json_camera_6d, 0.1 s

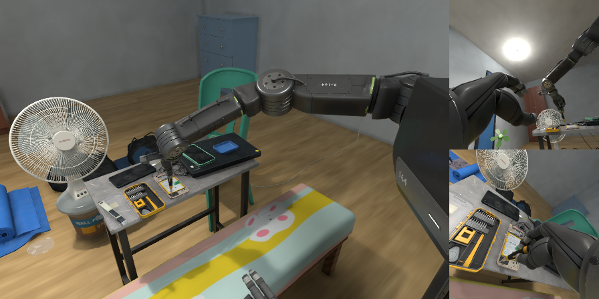R -176 78 871, 4 84 54, -36 -49 79, 6, tips 13 30 104, 19 48 105, 5 49 105, -8 36 46, -19 35 42. L 60 262 529, -43 -28 86, 43 77 47, 41, tips 12 -13 105, 20 -66 106, 5 -66 105, -8 -34 55, -18 -33 50. Camera 602, 0 -87 -50
{"right": {"position": [-0.176, 0.078, 0.871], "rotation": [-0.934, 0.220, -0.282, -0.355, -0.494, 0.793], "gripper": 0.006, "thumb": [0.013, 0.030, 0.104], "index": [0.019, 0.048, 0.105], "middle": [0.005, 0.049, 0.105], "ring": [-0.008, 0.036, 0.046], "little": [-0.019, 0.035, 0.042]}, "left": {"position": [0.060, 0.262, 0.529], "rotation": [0.795, -0.569, 0.208, 0.430, 0.772, 0.468], "gripper": 0.041, "thumb": [0.012, -0.013, 0.105], "index": [0.020, -0.066, 0.106], "middle": [0.005, -0.066, 0.105], "ring": [-0.008, -0.034, 0.055], "little": [-0.018, -0.033, 0.050]}}

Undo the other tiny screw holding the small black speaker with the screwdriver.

{"right": {"position": [-0.176, 0.079, 0.872], "rotation": [-0.934, 0.221, -0.281, -0.355, -0.493, 0.794], "gripper": 0.000, "thumb": [0.015, 0.049, 0.096], "index": [0.017, 0.039, 0.101], "middle": [0.005, 0.039, 0.100], "ring": [-0.008, 0.035, 0.047], "little": [-0.018, 0.035, 0.042]}, "left": {"position": [0.059, 0.262, 0.529], "rotation": [0.795, -0.569, 0.209, 0.431, 0.773, 0.466], "gripper": 0.041, "thumb": [0.012, -0.013, 0.105], "index": [0.020, -0.066, 0.106], "middle": [0.005, -0.066, 0.105], "ring": [-0.008, -0.034, 0.055], "little": [-0.018, -0.033, 0.049]}}
